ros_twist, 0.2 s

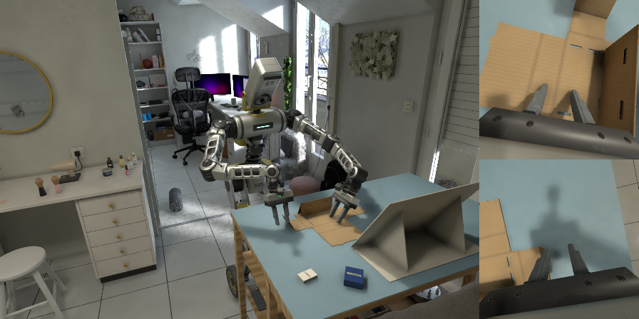R 561 -155 56, 35 -2 -94, -8 -100 -1, 35. L 593 89 18, -3 -49 -87, -100 8 -1, 44. Base. Camera 1468 -689 724, -87 35 -35, 39 92 -6

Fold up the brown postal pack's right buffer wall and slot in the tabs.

right_twist: {linear: {x: 0.005, y: 0.063, z: -0.045}, angular: {x: 0.35, y: -0.01, z: 0.00}}
right_gripper: {position: 0.036}
left_twist: {linear: {x: 0.000, y: 0.000, z: 0.000}, angular: {x: 0.00, y: 0.00, z: 0.00}}
left_gripper: {position: 0.044}
cmd_vel: {linear: {x: 0.000, y: 0.000}, angular: {z: 0.00}}
